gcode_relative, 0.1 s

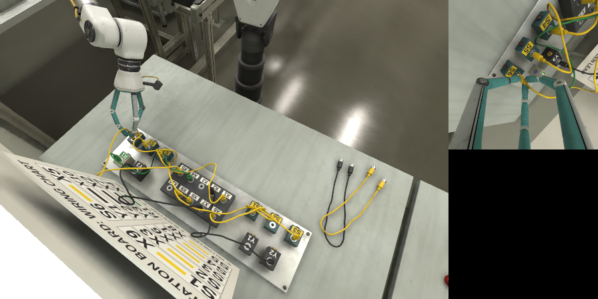R 574 -202 71, 58 6 -81, 81 3 58, 10, tips 0 -13 199, 9 6 200, -6 8 202. Base. Camera 772 259 688, -40 -22 -89, -45 89 -2

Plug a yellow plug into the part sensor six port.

G91 G1 X0.0 Y0.0 Z0.0 A0.0 B0.0 C0.0 S0.0
M100 (index) -0.8 -2.2 0.0
M100 (middle) -0.7 -3.7 -1.3
